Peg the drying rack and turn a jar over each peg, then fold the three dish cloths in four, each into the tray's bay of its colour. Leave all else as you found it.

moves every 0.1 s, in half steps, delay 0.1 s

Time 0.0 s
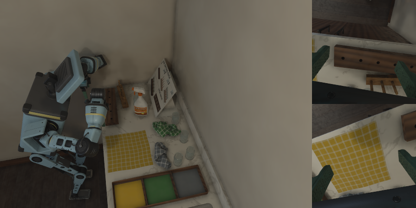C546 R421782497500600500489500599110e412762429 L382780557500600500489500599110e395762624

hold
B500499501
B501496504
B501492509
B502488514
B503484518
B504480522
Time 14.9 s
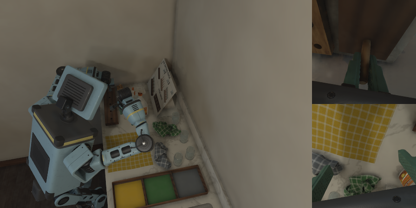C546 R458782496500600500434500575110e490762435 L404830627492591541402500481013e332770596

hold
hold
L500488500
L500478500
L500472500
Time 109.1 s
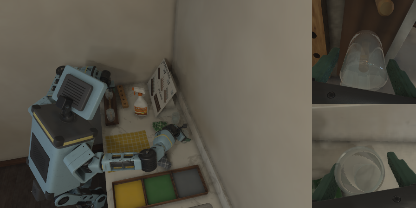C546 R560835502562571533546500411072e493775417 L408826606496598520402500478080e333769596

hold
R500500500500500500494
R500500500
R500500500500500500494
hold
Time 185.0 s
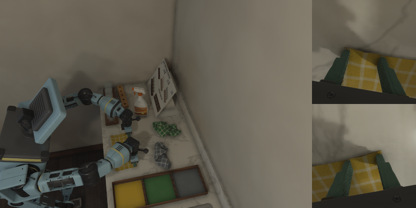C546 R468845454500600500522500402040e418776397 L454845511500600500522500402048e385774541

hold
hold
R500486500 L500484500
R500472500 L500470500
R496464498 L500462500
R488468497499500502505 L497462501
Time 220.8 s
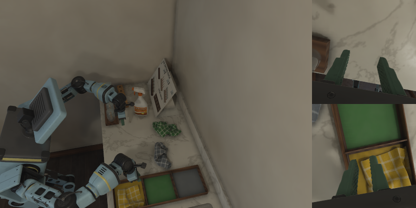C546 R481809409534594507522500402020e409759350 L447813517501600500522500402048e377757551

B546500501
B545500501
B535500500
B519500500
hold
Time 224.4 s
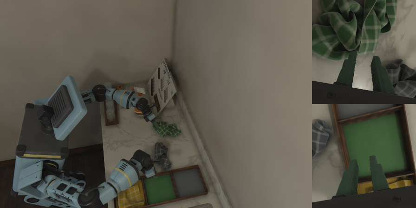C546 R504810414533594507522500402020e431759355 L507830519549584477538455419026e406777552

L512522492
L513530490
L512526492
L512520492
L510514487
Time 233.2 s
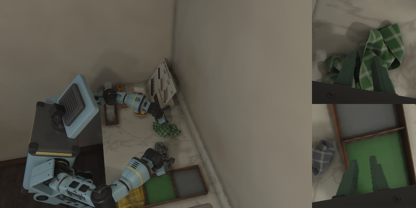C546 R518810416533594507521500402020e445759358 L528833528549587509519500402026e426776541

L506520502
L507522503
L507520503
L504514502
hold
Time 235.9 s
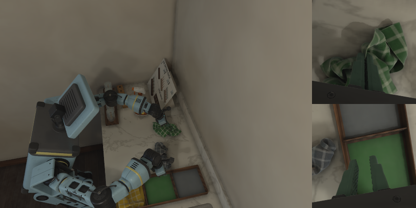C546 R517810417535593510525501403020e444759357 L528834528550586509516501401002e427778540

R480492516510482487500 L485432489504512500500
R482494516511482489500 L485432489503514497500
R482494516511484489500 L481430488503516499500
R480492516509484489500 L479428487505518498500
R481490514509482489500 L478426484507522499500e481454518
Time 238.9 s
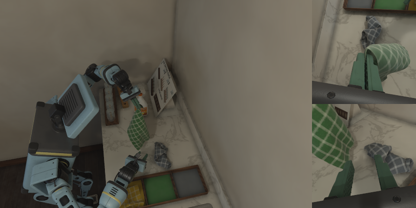C546 R486795440535542584592500462035e425776329 L479752492547582467412542480002e403737559

hold
hold
hold
hold
hold
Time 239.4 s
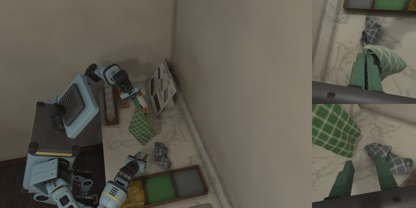C546 R486795440535542584592500462035e425776329 L480752492547582467412542480002e403737559

hold
hold
hold
hold
hold
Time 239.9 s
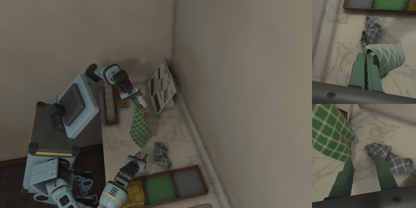C546 R486795440535542584592500461035e425776329 L480752492547582467412542480002e403737559

hold
hold
hold
hold
hold
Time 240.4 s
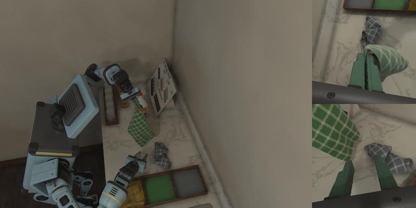C546 R486795440535542584592500461035e425776329 L480752492547582467412542480002e403737559

hold
hold
hold
hold
hold
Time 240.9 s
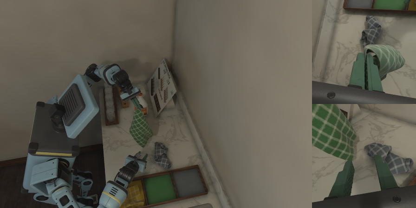C546 R486795440535542584592500461035e425776329 L480752492547582467412542480002e403737559

hold
hold
hold
hold
hold
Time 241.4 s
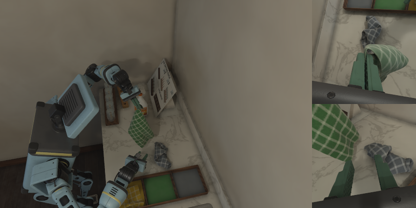C546 R486795440535542584592500461035e425776329 L480752492547582467412542480002e403737559

hold
hold
hold
hold
hold
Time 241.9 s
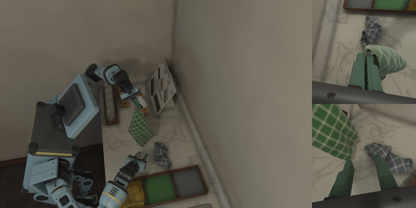C546 R486795440535542584592500461035e425776329 L480752492547582467412542480002e403737559

hold
hold
hold
hold
hold
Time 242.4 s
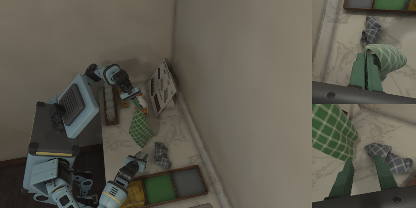C546 R486795440535542584592500461035e425776329 L480752492547582467412542480002e403737559

hold
hold
hold
hold
hold
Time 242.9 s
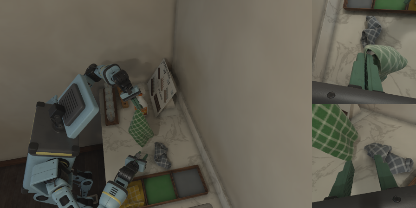C546 R486795440535542584592500461035e425776329 L480752492547582467412542480002e403737559

hold
hold
hold
hold
hold
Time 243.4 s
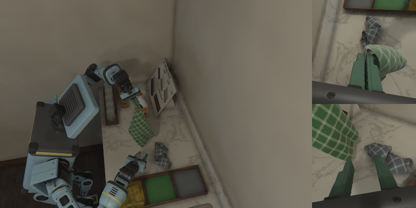C546 R486795440535542584592500461035e425776329 L480752492547582467412542480002e403737559

hold
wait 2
R500500504502494501500 L496500498507514499500
R499500506504486502500 L493498497514526497500
R501500509504484500500 L491498496517530496500
R502498510504486500500 L490500498517530496500
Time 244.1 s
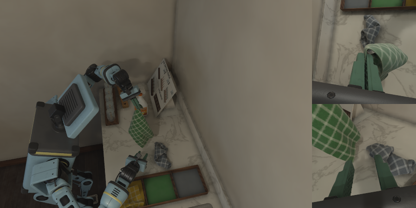C546 R486795440531541586594501466035e426777329 L479752491545583467411544491002e404737558

R502498512504486500500 L490500498517530496500
R500500511504486500500 L490498498517532496500
R501500509504486500500 L490498498518532494500
R501500507504486500500 L489500500518530494500
R501498507504486500500 L489500500517530496500
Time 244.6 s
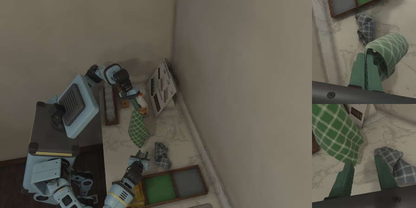C546 R486795443519538591598502479035e429780332 L476751491539587469415547524002e405738556

R501498507504486500500 L490500498517530496500
R501498507506486502500 L490500498517530496500
R501500507506486502500 L490500498517530496500e499492491
R501498507504486500500 L489500500517530496500
R501498509504486500500 L489500500517530496500
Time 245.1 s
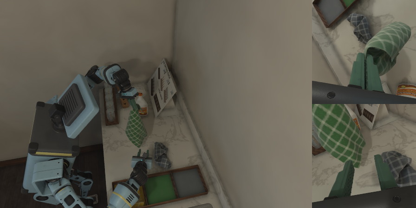C546 R486794445506533594600503493035e433784335 L473751490533590472428543554002e406737554

R501500507504486500500 L491500501517532496500
R501500507504486500500 L492498499518532494500
R501498507504486500500 L492498499518530494500
R501498509504486500500 L492498499517530496500
R501498507506486501500 L491498501517530496500
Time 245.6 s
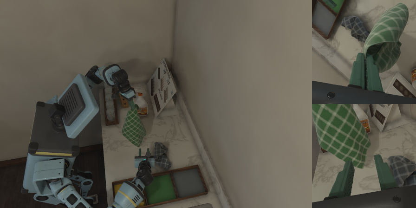C546 R487794447493530595600503506035e437787340 L471751490530593478449535579002e407736552

R499500506506486501500 L491498501517530496500
R499500506504486500500 L491498501517530496500
R501498507504484500500e517500522 L492498499517530496500
R501500507504486502500 L492500499518530494500
R501500507504486502500 L491498501518530494500
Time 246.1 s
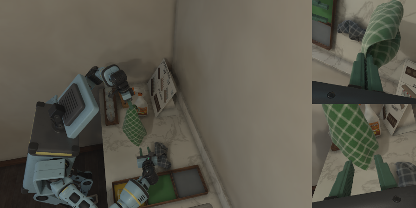C546 R487794449479524595598502521035e442789347 L468751490528595485478521595002e408735549

R499500506504486500500 L491498501517532496500
R500498504504486500500 L491498501517532496500
R500498504504486500500 L491500501517530496500
R501498507504486500500 L492498499517530496500
R501500507504486500500 L494498499517530496500e494490493
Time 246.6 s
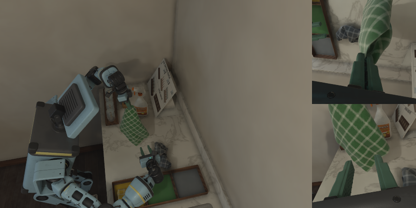C546 R487793450467521592594502533035e445791352 L466750490529595492504507600002e408734548

R500500504504486500500 L494498499518530494500
R499498506504486500500 L491498501518530494500
R499496506504486502500 L491498501517528496500
R500500504502492501500 L496500500510518498500
hold
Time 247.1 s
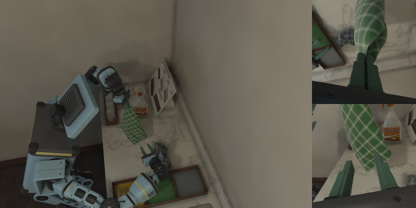C546 R487793452455517587589500546035e449792360 L464750490532595499533490594002e407733547

hold
hold
hold
hold
hold
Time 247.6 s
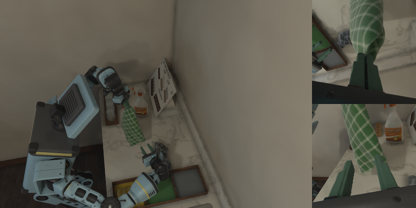C546 R487793452455517587589500546035e449792360 L464750490532595499534490593002e407733547

hold
hold
hold
hold
hold
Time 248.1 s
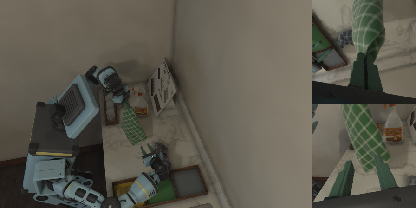C546 R487793452455517587589500546035e449792360 L464750490532595499534490593002e407733547

hold
hold
hold
hold
hold
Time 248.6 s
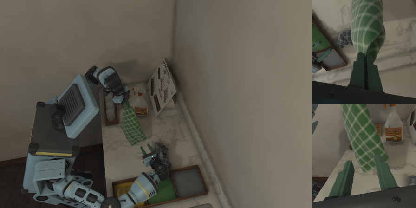C546 R487793452455517587589500546035e449792360 L464750490532595499534490593002e407733547

hold
hold
hold
hold
hold
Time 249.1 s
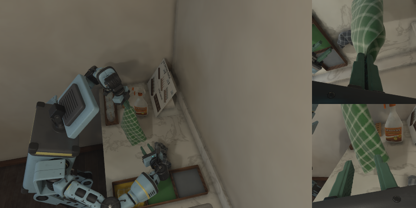C546 R487793452455517587589500546035e449792360 L464750490532595499534490593002e407733547

hold
hold
hold
hold
hold
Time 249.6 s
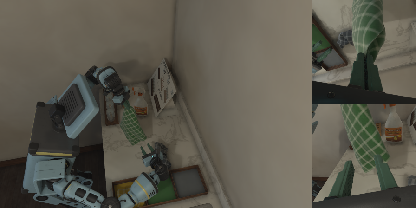C546 R487793452455517587589500546035e449792360 L464750490532595499534490593002e407733547

hold
hold
hold
hold
hold
hold
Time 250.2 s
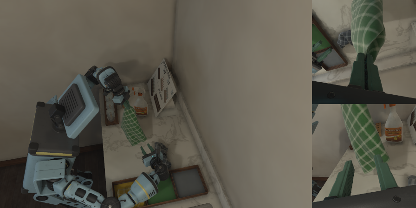C546 R487793452455517587589500546035e449792360 L464750490532595499534490593002e407733547

hold
hold
hold
hold
hold
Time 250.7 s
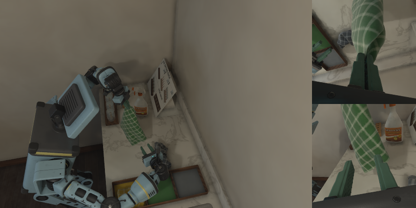C546 R487793452455517587589500546035e449792360 L464750490532595499534490593002e407733547

hold
R488472512502512501500
R476444525502524501503
R469434526503530499500
R469436526504532500495e475470452
R472436525506532502500
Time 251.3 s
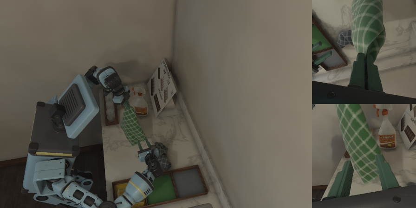C546 R483784456468516593594500533038e446790353 L464750490532595499534490593002e407733547

R472436525504530502500
R472436525504530500500
R471434527504530500497
R471436527504530502507
R473438523504528502500
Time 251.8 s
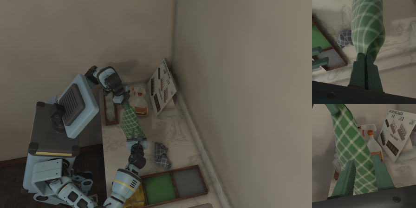C546 R474765464498512599600500502030e439775344 L464750490532595499534490593002e407733547

R484460513502518501500
R494486504
hold
hold
hold
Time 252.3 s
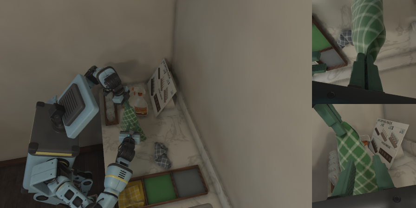C546 R471758467509511599600500491030e437768343 L464750490532595499534490593002e407733547

hold
hold
hold
hold
hold
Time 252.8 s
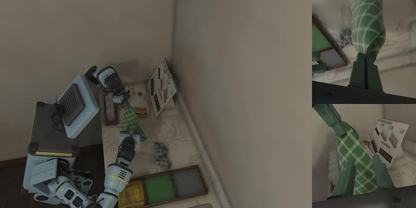C546 R471758467509511599600500491030e437768343 L464750490532595499534490593002e407733547

hold
hold
hold
hold
hold
R499502502500504500500 L505500504497486501500
